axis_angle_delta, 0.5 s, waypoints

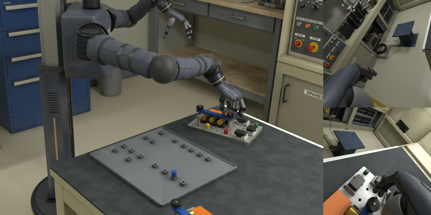R 617 -202 78, 2 0 -100, 92 -38 1, 41, tips 15 19 124, 23 75 125, 6 74 125, -10 41 66, -21 39 59. L 422 294 256, 0 0 -100, -100 0 0, 96, tips 15 12 123, 21 -106 124, 4 -106 125, -12 -107 122, -28 -104 102. Base. Camera 281 -1793 802, 3 91 -41, 100 -2 3

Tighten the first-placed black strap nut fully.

right position: -0.5 0.0 3.5; rotation: 0.60 -0.65 -0.47 0.4; gripper: 5.0; thumb: 0.0 -0.5 0.0; index: 0.0 0.5 0.0; middle: 0.0 0.5 0.0; ring: 0.0 0.0 -0.1; little: 0.0 0.0 0.0
left position: 0.0 0.0 0.0
base: 0.0 0.0 0.0
